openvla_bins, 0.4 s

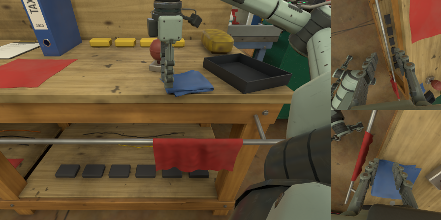R 4 -94 480, -1 80 60, -22 -59 78, 36. L -484 -97 242, 0 57 82, 1 -82 57, 44. Camera 1107, 0 -82 -57

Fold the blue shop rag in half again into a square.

129 147 131 123 126 126 80 128 128 128 128 128 128 97
